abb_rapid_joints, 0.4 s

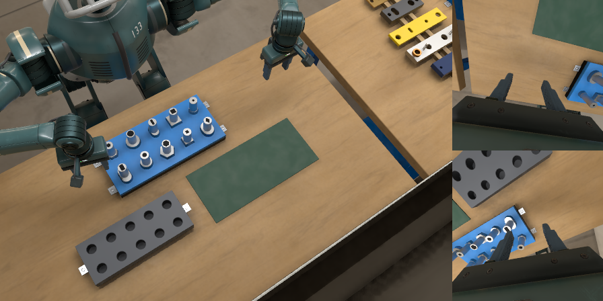R joints 116 54 -91 115 -67 101 -101, 377 -215 174, 0 1 -100, -26 -96 -1, 60. L joints 115 79 -91 113 -76 109 -143, 360 379 157, 0 0 -100, 1 -100 0, 60. Torso joints 254. Base. Camera 882 -210 1253, -31 27 -91, 53 84 6
T_ROB_R: MoveAbsJ [115.9,54.3,-91.0,115.3,-67.4,101.0,-101.5], vmax, fine, tool0;
T_ROB_R: g_MoveTo 60.1;
T_ROB_L: MoveAbsJ [114.6,79.2,-91.2,112.8,-76.0,109.2,-143.1], vmax, fine, tool0;
T_ROB_L: g_MoveTo 59.6;
Set_torso [254.4];
Set_base [0.0,0.0,0.0];

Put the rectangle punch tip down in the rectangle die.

T_ROB_R: MoveAbsJ [115.7,60.9,-88.2,113.7,-68.2,106.6,-122.1], vmax, fine, tool0;
Set_base [-0.2,0.1,0.0];
